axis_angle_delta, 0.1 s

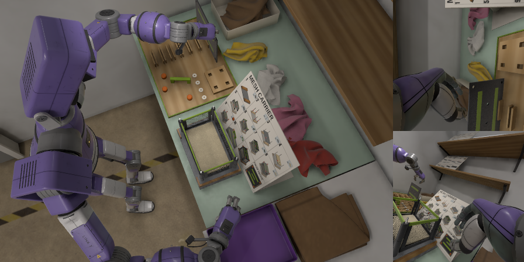R 516 -260 235, 14 53 -84, 60 63 50, 34, tips 15 23 124, 24 71 125, 6 71 125, -10 40 66. L 504 476 251, 3 71 -71, -98 14 11, 30, tips 15 -24 124, 24 -69 125, 7 -69 125, -10 -40 66. Base. Camera 454 -413 1414, -2 35 -94, 100 -8 -5

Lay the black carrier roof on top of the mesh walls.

right position: 0.0 0.0 0.0; gripper: 3.4; thumb: 0.0 -0.1 0.0; index: 0.0 0.0 0.0; middle: 0.0 0.0 0.0; ring: 0.0 0.0 0.0
left position: 0.5 5.3 -1.1; rotation: -0.67 -0.23 0.71 15.5; gripper: 3.0; thumb: 0.0 0.0 0.0; index: 0.0 0.0 0.0; middle: 0.0 0.0 0.0; ring: 0.0 0.0 -0.1
base: 0.0 0.0 0.0
